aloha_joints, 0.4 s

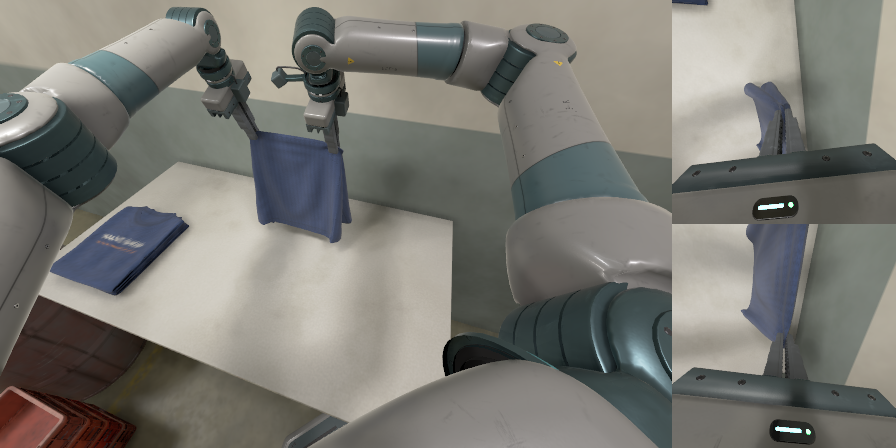R joints 105 45 -94 106 -99 99 -165, 649 -311 1230, 26 -26 -93, 65 -67 37, 5. L joints 99 -10 -87 33 94 -76 -92, 817 -147 1229, 26 -26 -93, 65 -67 37, 7. Torso joints 846. Base. Head -28 47. Camera 129 -40 1570, 60 -32 -73, -47 -88 0
[1.721, -0.179, -1.514, 0.578, 1.637, -1.330, -1.608, 0.05, 1.839, 0.785, -1.640, 1.854, -1.727, 1.735, -2.884, 0.04, 0.846, 0.000, 0.000, 0.000, -0.488, 0.819]

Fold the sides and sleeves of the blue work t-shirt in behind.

[1.721, -0.176, -1.515, 0.585, 1.632, -1.320, -1.601, 0.04, 1.839, 0.783, -1.642, 1.854, -1.734, 1.734, -2.885, 0.00, 0.846, 0.000, 0.000, -0.001, -0.487, 0.819]
